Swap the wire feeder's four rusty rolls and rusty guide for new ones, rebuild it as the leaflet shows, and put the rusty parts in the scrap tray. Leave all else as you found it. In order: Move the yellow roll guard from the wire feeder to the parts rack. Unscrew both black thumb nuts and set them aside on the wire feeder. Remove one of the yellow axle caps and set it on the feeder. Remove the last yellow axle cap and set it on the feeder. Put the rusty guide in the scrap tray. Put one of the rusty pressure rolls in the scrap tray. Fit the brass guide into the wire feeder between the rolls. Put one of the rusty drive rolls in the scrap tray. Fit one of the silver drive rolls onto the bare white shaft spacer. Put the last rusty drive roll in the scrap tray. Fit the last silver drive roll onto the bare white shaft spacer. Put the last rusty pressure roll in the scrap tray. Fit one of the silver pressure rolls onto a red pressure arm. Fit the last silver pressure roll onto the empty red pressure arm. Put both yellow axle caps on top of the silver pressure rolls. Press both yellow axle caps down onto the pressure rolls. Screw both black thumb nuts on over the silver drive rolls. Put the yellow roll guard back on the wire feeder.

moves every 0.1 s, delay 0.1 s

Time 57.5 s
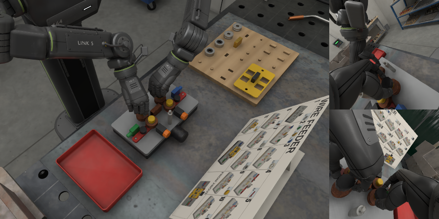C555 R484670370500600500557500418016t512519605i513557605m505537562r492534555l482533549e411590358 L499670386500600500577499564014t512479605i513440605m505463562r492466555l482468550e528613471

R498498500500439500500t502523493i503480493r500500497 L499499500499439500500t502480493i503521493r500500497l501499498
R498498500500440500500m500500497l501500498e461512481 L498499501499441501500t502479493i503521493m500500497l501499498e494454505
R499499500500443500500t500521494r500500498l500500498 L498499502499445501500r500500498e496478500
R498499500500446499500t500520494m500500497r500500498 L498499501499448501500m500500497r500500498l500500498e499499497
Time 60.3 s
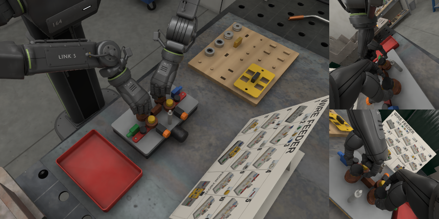C555 R484670370500600501567501426018t512518605i513560606m506536562r492534556l482533550e406597353 L499670386502600501568498573020t512482604i513436605m505463562r492466555l482467550e528610472

R499499500499536500500t501500500i500494500 L497499501499536502500t500497500
R498499501499511500500t501502499i500497499 L498499501499511501500t500497500
R498500501499485501500t502511497i501491497m500500499r500500499l500500499e491499496 L499499500500485500500t500501500
R498500501499459500500t503520495i503484494m500500497r500500497l501500498 L499499500500459499500t500495499i500507499m500500499r500500499e505477520
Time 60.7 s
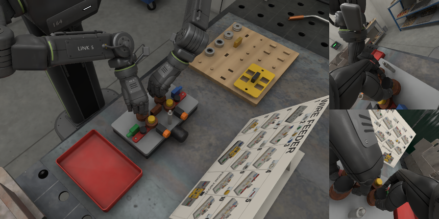C555 R484670370500600500548500412016t512518604i513557605m506536562r492534556l482533550e411596355 L499670386500600500584500555018t513480604i513436605m505463562r492466555l482467550e527615469

R498499501500443500500t503523494i504480493 L499499501500443499500t501488497i501514497m500500497r500500497l501500498
R498498500500439500500i503480493m500500497l501500498 L498498501499438500500t502480494i502520495
R498499500500440500500t501521494m500500497r500500498l500500498e466499489 L497498502499441501500m500500497
R498499500500444500500r500500498l500500498 L497498502499445501500t502481494i502518495m500500497r500500498l501500498e496478500
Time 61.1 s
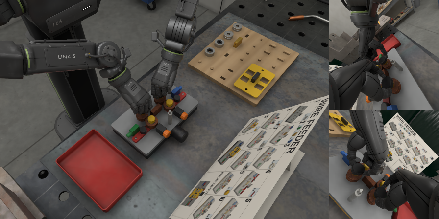C555 R484670370499600500590501457014t514520604i512557605m506536558r492534553l483533547e399596351 L499670386501600501534499594013t512478604i513440605m505463559r492466553l482467548e527601474

R498499500501446499500t500519494m500500497r500500498l500500498 L497498501499447501500t503481494r500500498
R498499500501448499500 L498498500498448500500t504482495m500500497r500500498l500500498
R499498499501448499500t499518495i504478493m500500497r500500498l500501498 L499497500498447500500i503519495r500500498l500500498
R500499499501447499500 L499498500498446499500
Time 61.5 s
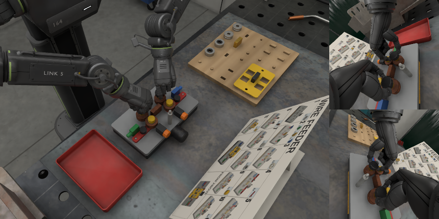C555 R484670370499600499599501515014t514521604i512558605m506536555r492534550l482533545e395596350 L498670386500600501477499597013t512477604i513440605m505463556r492466550l482467545e526600472

R499499499501445499500e504548492 L498498499499444499500m500500498r500500498l500499498e486496464
R499499500502438499500m500501499r500501498l500501499 L498498499500438499500e472477450
R498499500502434499500 L498498499500435499500e458461442
R498499500503441499500 L499498499500442499500t504481494m500499498r500499499l500499499e453459446
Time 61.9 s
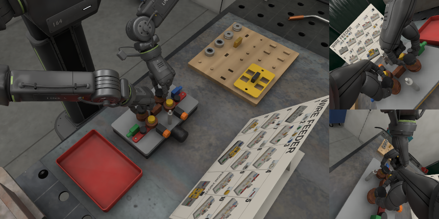C555 R484669370499600498569502572014t514521604i514558606m506537553r492534548l482534544e398610348 L498670386499600500422499563013t511478604i514441605m505463554r492466549l482466544e519595459

R498499500503456499500t499513496i502483495 L499498500500456498500t503485496i500514497m500499499e458466459
R499499500502482499500t500504499i501494499 L500498500501481499500t501495499i500505499m500500501
R499499500500507500500t501499500i501500500 L500498500501506499500t501500500i501499500m500501501r500501501l500501501e493487499
R499499500500534500500t501498500i500501500r500500501 L500499500501533500500t501501500i501498500
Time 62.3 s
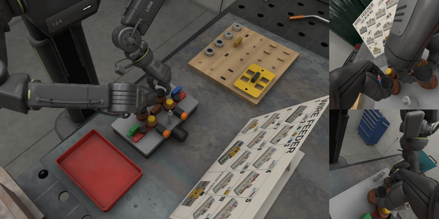C555 R484669370500600500543499590015t513521604i514561606m506537553r492535548l482534544e404614349 L498669386500600500406500535016t510480604i513440605m505463554r492466548l482466543e510587450

R499499501499553500500t501497500e468476492 L499499501500553500500t501501500i501497500e520495534
R499499501500562500500t501497500i500501500 L499499502500562500500t501501500i500497500e530507544
R500498502500562499500t500495500i500502499m500499502r500500501l500500501 L500499503500562500500t500501500
R499498502501558499500t499496500i499502499m500499505r500499503l500500502 L500499503500558500500t499501499i499500500e530521542
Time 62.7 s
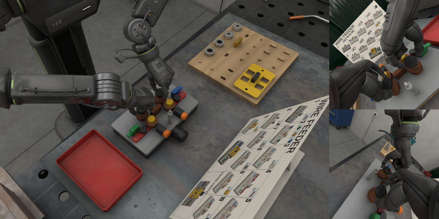C555 R484670369499600498587502549020t514518604i514563606m506537553r492534549l482535544e395604348 L498669385500600500443500582019t512482604i514437605m505463554r492467549l482466544e517587462

R499498503501553499500r500499504l500499502e505451513 L501500502500554500500t500502500i500501500m500500501
R498498503501550499500i499500500m500500505l501498503e504477507 L500500502500551501500t500503500i499500500m500500504r500500503l500500501
R499498503501549499500m499500505l501498503 L500499501499549501500t501503500i499499500m500500505l501501504e507505515
R500498501500549498500r500500502 L500498499498548501500t501502500m500500505r500501503e513523515
